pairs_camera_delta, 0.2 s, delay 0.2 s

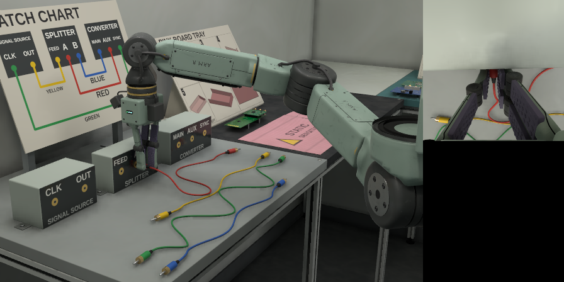R -149 43 1268, 0 95 30, 55 -25 79, 11. Camera 489, 0 -95 -31

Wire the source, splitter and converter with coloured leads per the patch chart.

position x=+1 y=+0 z=-1 rotation rx=+0.0 ry=+0.0 rz=+0.1 grip=+17
